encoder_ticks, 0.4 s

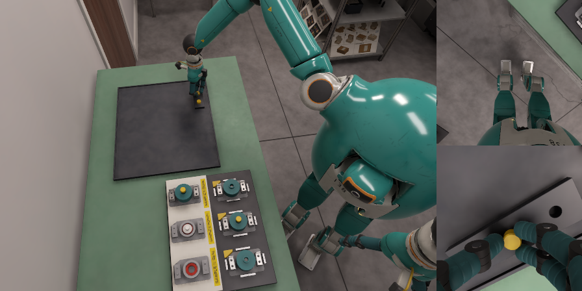R joints 56 134 -110 98 -44 41 -71, 79 -686 37, 0 1 -100, -94 -34 0, 9, tips 0 -13 145, 12 12 146, -12 13 146. L joints 108 52 -52 109 -66 110 -2, 363 85 307, 0 0 -100, 0 -100 0, 126, tips 0 75 145, 12 -74 147, -12 -74 147. Torso joints 470. Base. Camera 646 -100 916, -41 -34 -85, -64 76 1
2684,3568,799,3162,1550,2517,1237,9,0,-13,145,12,12,146,-12,13,146,3281,2636,1452,3286,1292,3295,2022,126,0,75,145,12,-74,147,-12,-74,147,470,0,0,2048

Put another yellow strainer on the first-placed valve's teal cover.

2674,3600,834,3168,1546,2554,1239,0,0,-11,144,12,10,145,-12,12,146,3280,2636,1452,3286,1292,3295,2022,126,0,75,145,12,-74,147,-12,-74,147,470,0,0,2048
